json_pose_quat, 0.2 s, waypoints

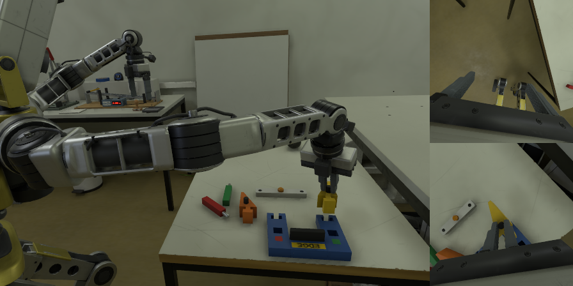R 573 -529 818, 34 6 -94, 16 -99 0, 13. L 481 206 991, 0 0 -100, 0 -100 0, 110. Base. Camera -28 -790 1169, 62 70 -35, 73 -68 -6
{"right": {"position": [0.573, -0.529, 0.818], "rotation": [0.015, -0.982, -0.077, -0.174], "gripper": 0.013}, "left": {"position": [0.481, 0.206, 0.991], "rotation": [0.000, -1.000, 0.000, 0.000], "gripper": 0.110}, "base": [0.000, 0.000, 0.000]}

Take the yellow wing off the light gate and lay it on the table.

{"right": {"position": [0.575, -0.525, 0.818], "gripper": 0.000}}
